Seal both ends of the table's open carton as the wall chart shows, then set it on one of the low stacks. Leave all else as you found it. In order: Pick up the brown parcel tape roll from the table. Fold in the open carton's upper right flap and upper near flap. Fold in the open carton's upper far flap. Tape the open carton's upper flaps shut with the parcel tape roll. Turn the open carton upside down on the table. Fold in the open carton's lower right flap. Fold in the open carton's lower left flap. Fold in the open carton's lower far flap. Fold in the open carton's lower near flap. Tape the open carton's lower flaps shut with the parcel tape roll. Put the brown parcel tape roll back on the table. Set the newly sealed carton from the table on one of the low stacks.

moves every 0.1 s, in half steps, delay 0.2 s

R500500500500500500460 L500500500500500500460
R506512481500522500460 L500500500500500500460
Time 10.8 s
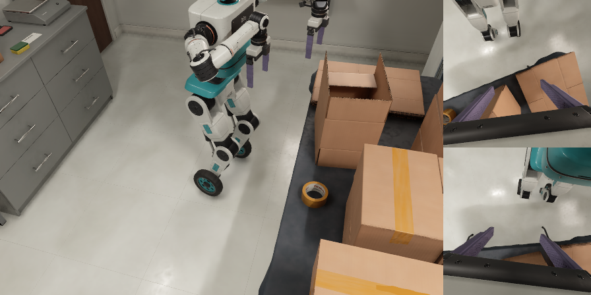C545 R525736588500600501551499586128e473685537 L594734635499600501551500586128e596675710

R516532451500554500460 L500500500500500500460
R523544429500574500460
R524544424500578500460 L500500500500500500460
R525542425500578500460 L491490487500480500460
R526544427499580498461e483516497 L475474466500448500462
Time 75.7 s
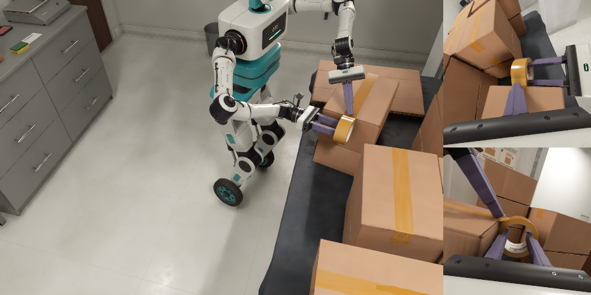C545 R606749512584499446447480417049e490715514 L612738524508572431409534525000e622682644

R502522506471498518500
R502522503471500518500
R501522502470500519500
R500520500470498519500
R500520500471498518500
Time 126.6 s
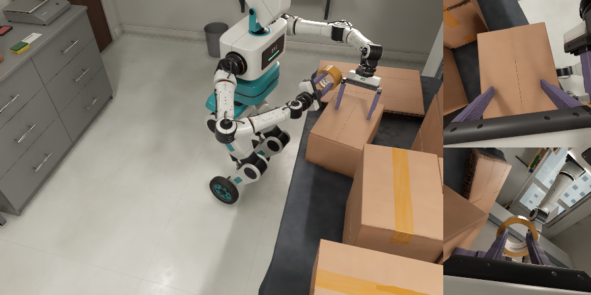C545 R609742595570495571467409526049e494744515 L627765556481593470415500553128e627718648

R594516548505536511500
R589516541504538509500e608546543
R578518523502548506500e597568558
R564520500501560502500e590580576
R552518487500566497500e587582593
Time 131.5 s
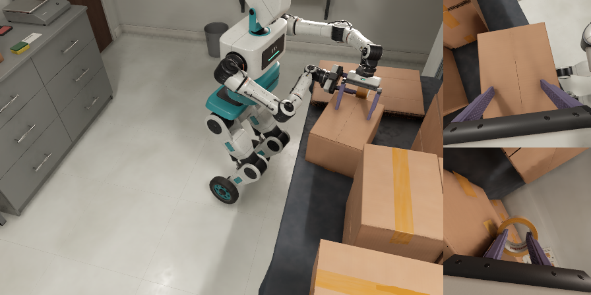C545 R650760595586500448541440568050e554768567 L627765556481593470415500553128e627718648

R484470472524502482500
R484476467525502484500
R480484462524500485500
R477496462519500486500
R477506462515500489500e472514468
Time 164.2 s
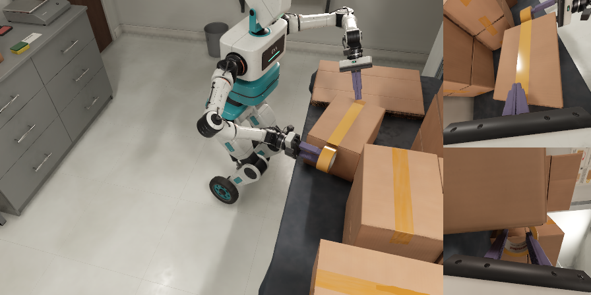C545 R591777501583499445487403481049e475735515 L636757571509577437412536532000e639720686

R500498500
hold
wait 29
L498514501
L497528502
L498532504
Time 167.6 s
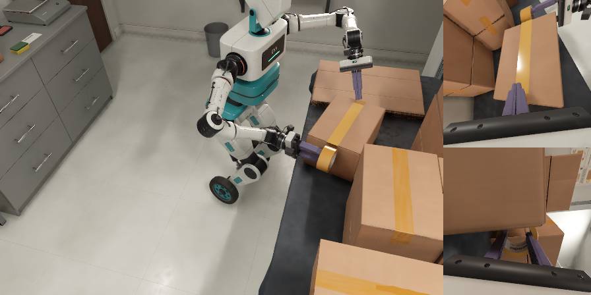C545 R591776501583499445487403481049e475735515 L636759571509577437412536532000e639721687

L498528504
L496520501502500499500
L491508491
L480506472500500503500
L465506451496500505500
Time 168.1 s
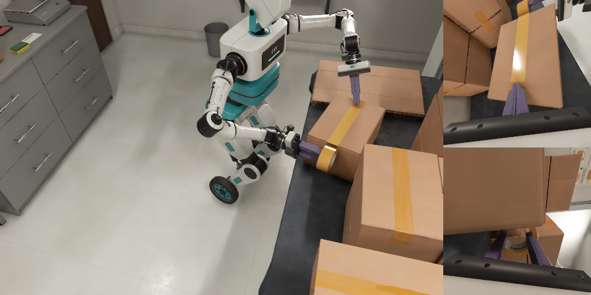C545 R591776501583499445487403482049e475735515 L635764571510577437413537532000e639723687

L454508437495500504500
L452508431495500504500
L451508429495500504500
L450508428494502505500
L450508428494502505500
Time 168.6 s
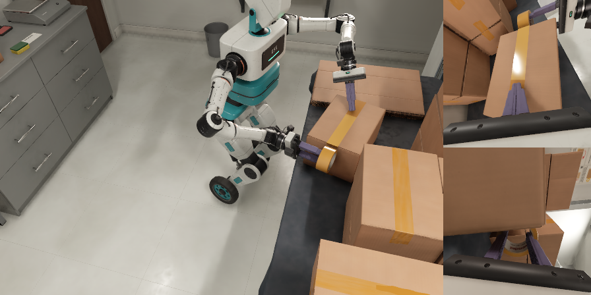C545 R590776501583499444486403482049e475735515 L625764556508575435411535530000e637723672

L451508429494500505500e479498436
L451508429495500504500e475500434
R505498506502496499500 L450508428495500504500e473506438
R505500506 L450508428494500505500
L451508429494502505500
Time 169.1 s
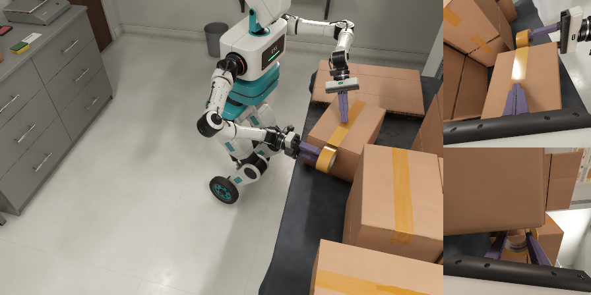C545 R590776500583499444486403481049e475735515 L613764538506573431410534528000e631723655

L452508426494502505500
L452506431494500505500
L452506431494500505500
L461506439495500504500
L475504462496500501500
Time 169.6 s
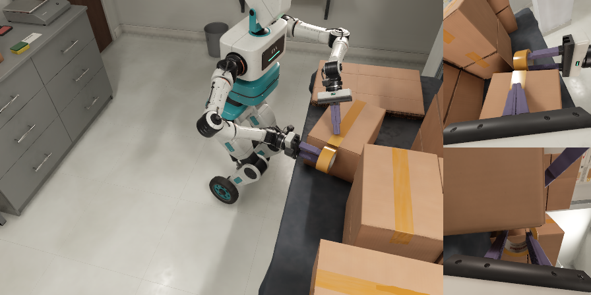C545 R590777501583499444486403481049e475735515 L601764520503570428409531527000e621725640

L489498481
L495484494
L499472496
L500476497
hold
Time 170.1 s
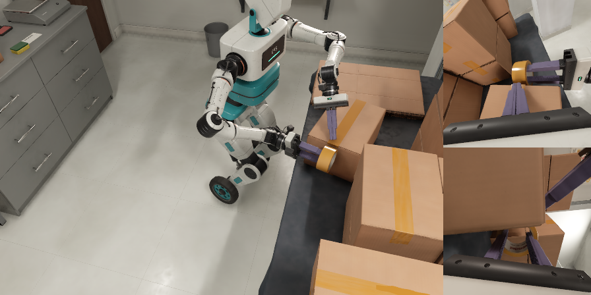C545 R591776501584499445486403481049e475735515 L598761515502568427409532527000e617724635

hold
hold
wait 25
L501510502
R500502500502500499500 L501520502502500499500
R500512500517500490500 L501526502503500498500
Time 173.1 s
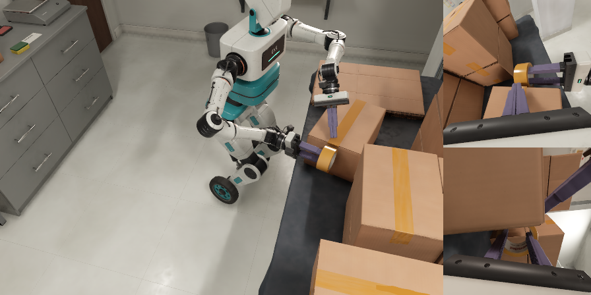C545 R591776501584499445486403481049e475735515 L598760515502568427409532527000e617723635

R500524500536502481500 L501524502503500498500
R498530501544502478500 L501522502503500498500
R498530501544502478500 L501524502
R498532501544500478500
R500530500539500479500 L503522500
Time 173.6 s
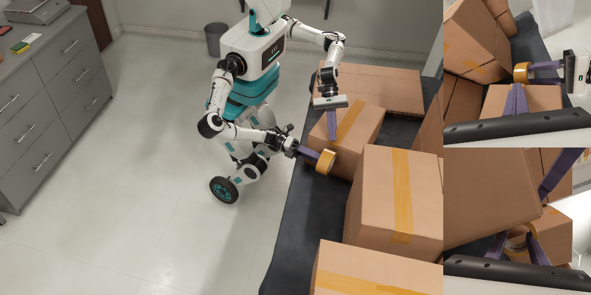C545 R590782502583503444472416453049e476738515 L598764515504569428410533527000e617725635

R500520500523500488500
R502506499508500497500
hold
R502500499500500500500
hold
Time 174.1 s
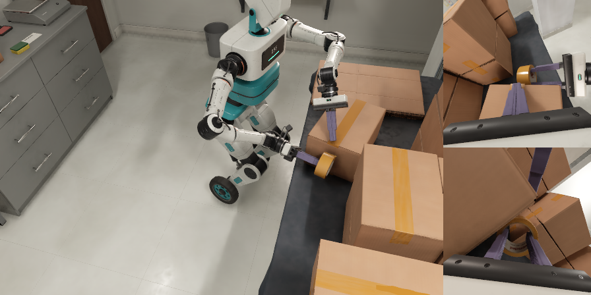C545 R590786502583506445464430438049e476739515 L598764515504569427410533527000e617725635

R503500500e494506502
Re487518507
Re483526510
Re478526511
Re479528512
Re481530514
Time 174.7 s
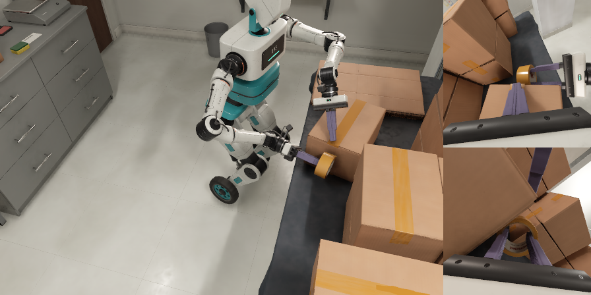C545 R590786502583506444464430438049e472744517 L598764515504569427410533527000e617725635

Re481528514
Re482524513
Re483526515
Re483526515
Re483528517
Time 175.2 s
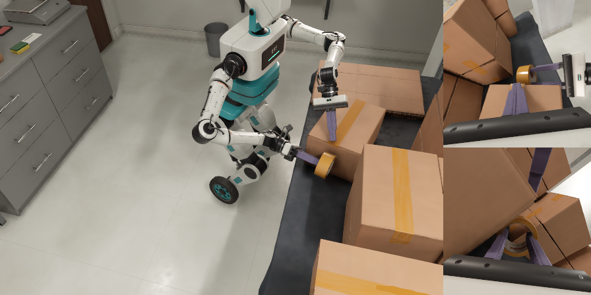C545 R590786502583506445464430438049e467752521 L598764515503569427410533527000e617725635

Re482532520
Re484534522
Re485534523
Re484538526
Re485542531
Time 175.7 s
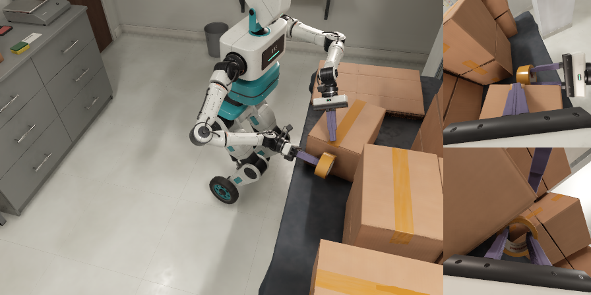C545 R590786502583506445464430438049e463760526 L598764515503569427410533527000e617725635

Re486544535
Re489546540
Re492548543
Re494550546
Re498552548
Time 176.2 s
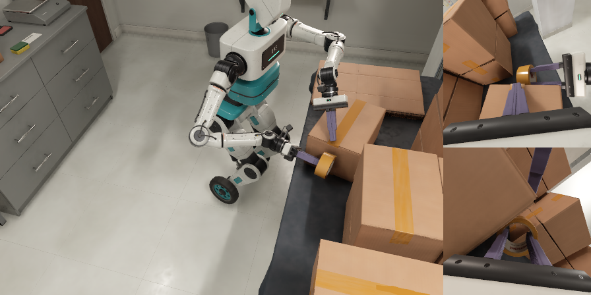C545 R590786502583506445464430438049e459773536 L598764515503569427410533527000e617725635

Re502550550
Re503542545
hold
hold
hold
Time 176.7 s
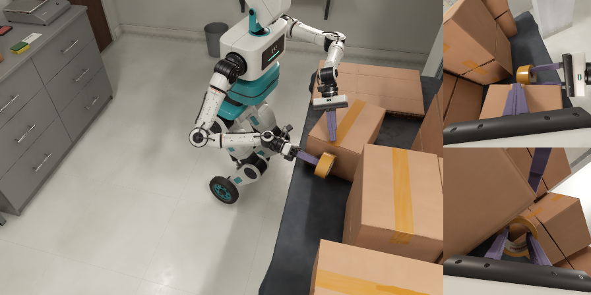C545 R590786502583506445464430438049e459783547 L598764515503569427410533527000e617725635

hold
R501512494514480485500
R497524490527460473500
R494526495537452483500
R494518499542450497500
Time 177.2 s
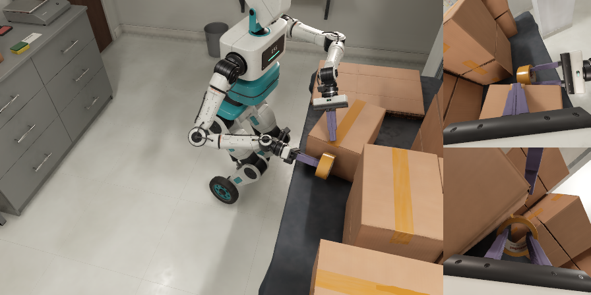C545 R590789501591502458468440427049e457784550 L598764515503569427410533527000e617725635

R494508499544448503500
R493510500544448506500
R488508501543454511500
R484504499546460519500
R483504500547468530500
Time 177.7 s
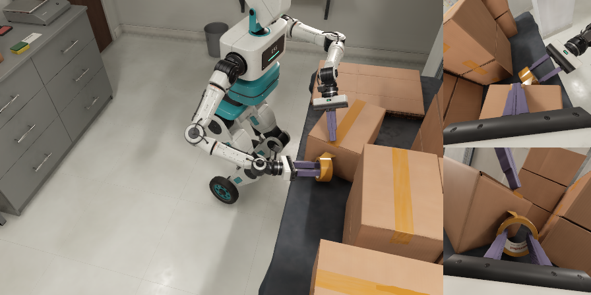C545 R588792502599512509511476403050e459764530 L598764515503568427410533527000e617725635

R482506503545476542500
R481506504541482549500
R480506502536486553500
R480506502534490557500
R477508506531496559500
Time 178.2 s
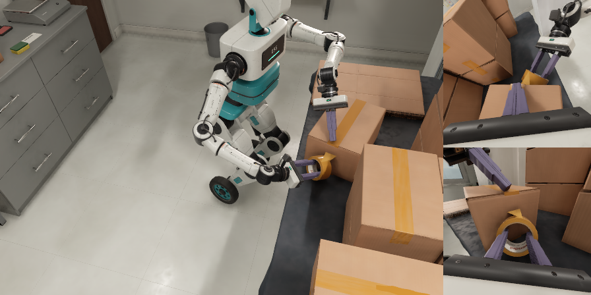C545 R583792505582539542534525409050e470752520 L598764515503568427410533527000e617725635

R477508509525510558500
R475508510521522559500
R473508510519528560500
R470510507521534559500
R475512503529544550500
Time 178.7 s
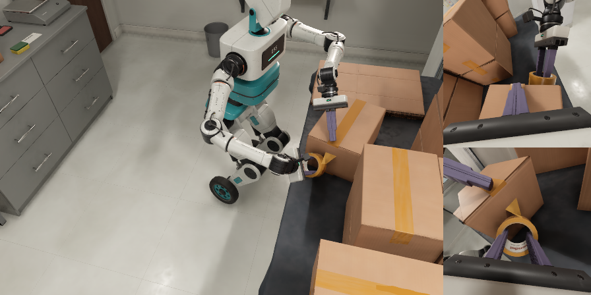C545 R578792510557566548502557418049e477745516 L598764515503568427410533527000e617725635

R488504504534550537500
R490502503535554534500
R491502501535554531500
R493502500535554531500
R490504500536554533500
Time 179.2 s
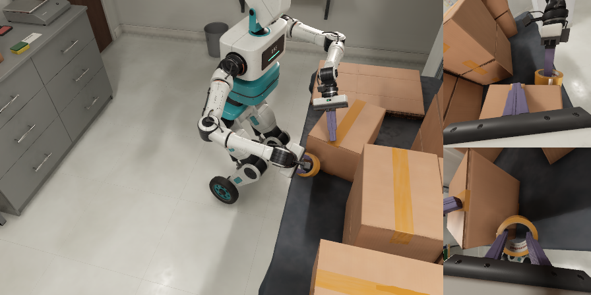C545 R573794511551573545445568451049e473741516 L598764515503569427410533527000e617725635

R492502499537554530500
R490502500537554530500
R491504501537554530500
R493502500534550530500
R494502499521530519500
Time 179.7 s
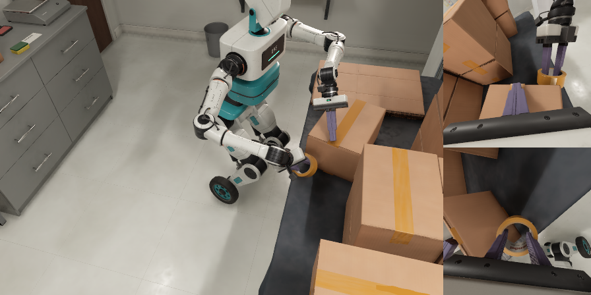C545 R571794511552573543416553511049e469739517 L598764515503569427410533527000e617725635

R497502500506510505500
hold
R500502500500500500500
hold
hold
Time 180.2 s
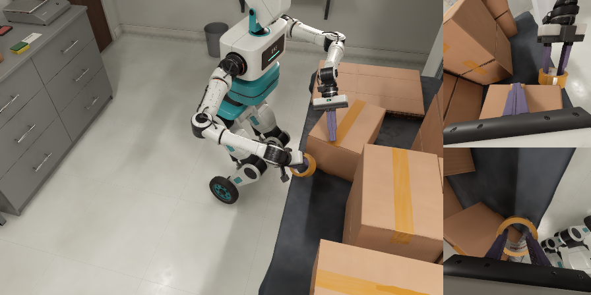C545 R570795511552574543415544527049e467738518 L598764515503569427410533527000e617725635

R500500497
hold
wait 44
R499490481492492506500 L503498500
R499480461482480513500 L508474504506498501540
R506486451471460514500e573492482 L522460524504496499540
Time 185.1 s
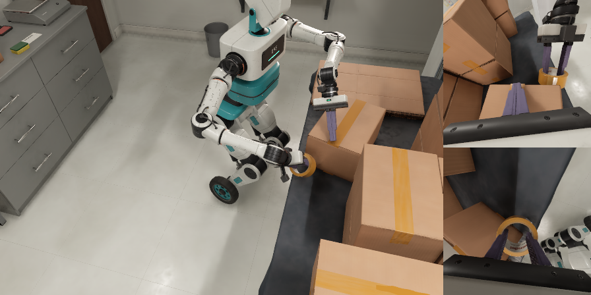C545 R569794509550576542413544524050e469738517 L598764515504569428410533527000e617724635

R511500447462444513500e599494480 L535460549503494498540
R517506445459438512500e604494487 L549470571504492499540
R521510443458436513500 L557476582504490499540
R519508442458436513500 L559476588504488499540
R519506442458436513500 L560476590504488499540
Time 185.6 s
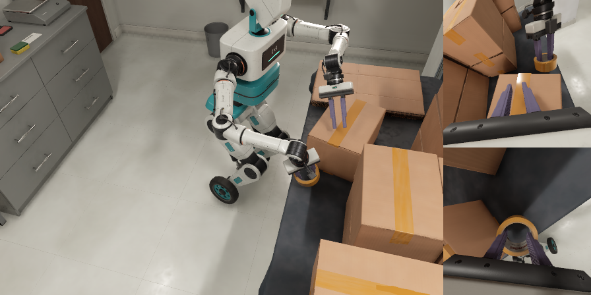C545 R573794495521593531411531466052e494737513 L609755529509572431408533522040e625719646

R520506439458436513500 L560478590504488499500
R519508442459438512500 L559480588504490499500
R516526457471456508500 L558488587501500494500
R510544476484476505500 L555496586496510491500
R505548489 L555504586493520487500e525524620
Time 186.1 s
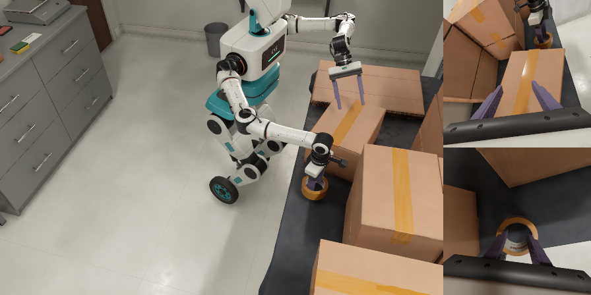C545 R578797481500600502442502418052e512733516 L625749554516573433408535516080e635717669

R502540496497496500490 L555510586491528484500e514526625
R499526498499500498490 L552512586489532481500
R498512501500500500490 L551516587487532482500
R498510501500500500490 L551516584488530484500
R500504500500500500478 L550520580490528483500
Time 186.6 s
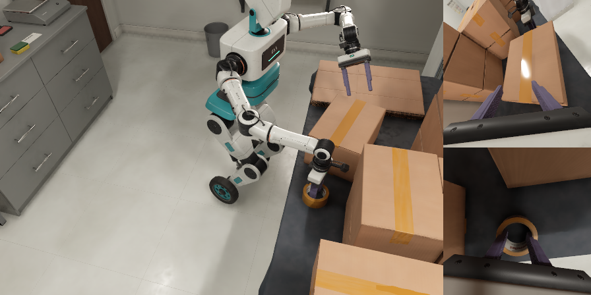C545 R578806479499600499447499416042e513737516 L639751578508563423421551533080e638725703

L535538559493520480500
L521564532497508482500
L506588508502498482500
R499494498 L499602496504492482500
R500478500 L494600492504488482500
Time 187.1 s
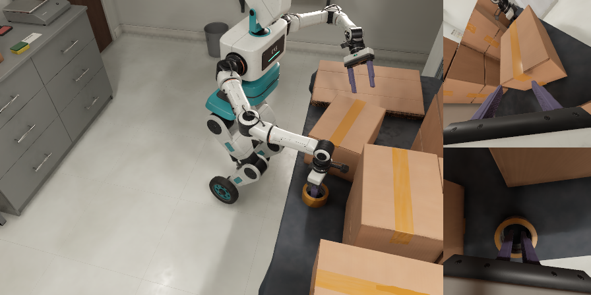C545 R578806479499600499447499415020e513737516 L647765591508558419436565540080e632734720

R500460500 L494588492503488483500
R500440500 L494554495500494490500
R500430500 L498524497e501504494
R501452502 Le501498494
hold
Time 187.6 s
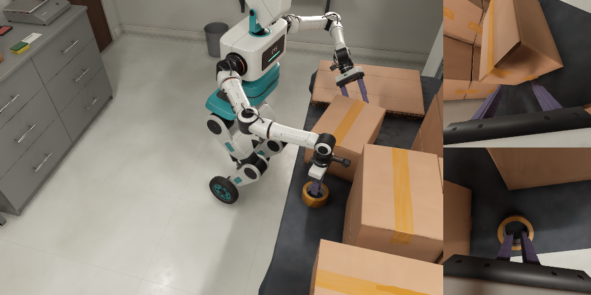C545 R578794479500600499446499416020e512731516 L645784589520558421441571537080e632741718

hold
hold
hold
hold
R507480510489476488540
R514460522477450475540
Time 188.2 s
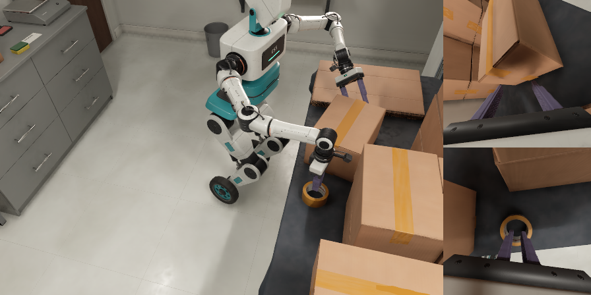C545 R578792479499600499447499416020e513730516 L646784589520558421441571537080e632741718

R514454527472440471540
R517462527472438471540
R518470529472436471540
R517476530472436471532
R519482533474438472500
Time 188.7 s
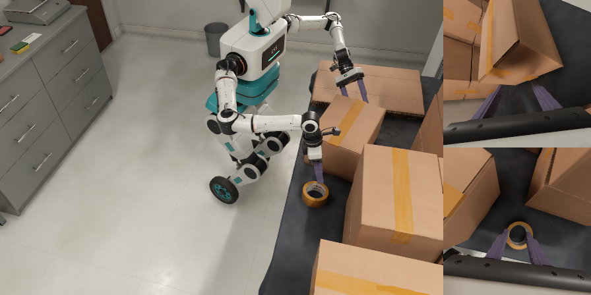C545 R582782486530593481496482402066e489731513 L646784589520558421441571537080e632741718

R519488536474438472500
R517496537473438470500
R514502537473438470500
R515510538474436472500
R515518538473436473500
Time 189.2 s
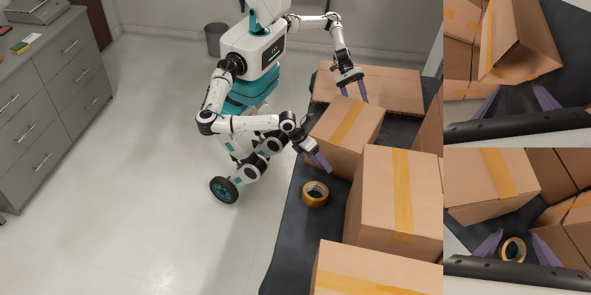C545 R586779496564576488541452423080e470733516 L646784589520558421441571537080e632741718

R513522538473440473500
R509522533476446473500
R505516521484464482500
R503508510
hold
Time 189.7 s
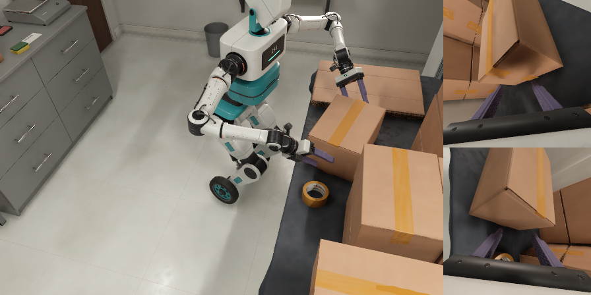C545 R589785505581558510557427462080e464736518 L646784589520558421441571537080e632741718

hold
hold
R517502507 L499500481
R533500515 L499498464502498499500
R534500520 L497500465
